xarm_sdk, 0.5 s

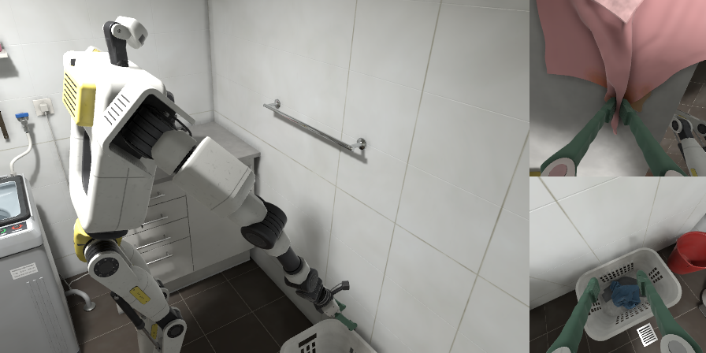R 589 -526 644, 62 -18 -77, -29 -96 0, 74. L 361 591 866, -6 1 -100, 0 -100 -1, 4. Camera -217 -1198 1776, 48 73 -48, 84 -54 1
right.set_servo_cartesian([588.5, -526.4, 643.7, -179.8, -40.0, -16.9])
right.set_gripper_position(507)
left.set_servo_cartesian([361.1, 590.9, 866.0, -179.7, 3.4, 0.0])
left.set_gripper_position(28)

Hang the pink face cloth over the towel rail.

right.set_servo_cartesian([588.8, -526.3, 643.5, -179.8, -39.9, -16.9])
left.set_servo_cartesian([316.5, 565.4, 864.3, -179.6, 8.8, -0.3])
left.set_gripper_position(0)
